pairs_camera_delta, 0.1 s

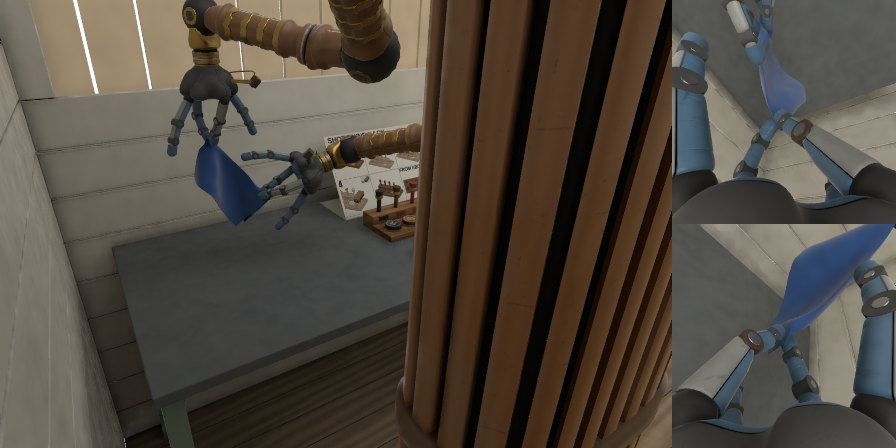R -202 -88 1226, -87 46 -18, -39 -40 83, 0, tips 0 -11 182, 115 0 177, 0 7 183, -116 0 177. L -304 -210 1097, -3 88 48, 75 34 -57, 1, tips 0 -5 177, 120 0 176, 0 -25 176, -116 0 177. Base. Camera 640, -1 -91 -42

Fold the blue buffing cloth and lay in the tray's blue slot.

R: position x=+7 y=-2 z=+0 rotation rx=+1.5 ry=-2.3 rz=-4.5 thumb thumb_x=+0 thumb_y=+18 thumb_z=-10 index index_x=+0 index_y=+0 index_z=+0 middle middle_x=+0 middle_y=-21 middle_z=-11 ring ring_x=+0 ring_y=+0 ring_z=+0 | L: position x=+0 y=+7 z=-2 rotation rx=+0.1 ry=-0.7 rz=-0.4 grip=-1 thumb thumb_x=+0 thumb_y=-3 thumb_z=-2 index index_x=+0 index_y=+0 index_z=+0 middle middle_x=-1 middle_y=+8 middle_z=-4 ring ring_x=-1 ring_y=+0 ring_z=+0 | base forward=+0 left=+0 turn_left=+0.0
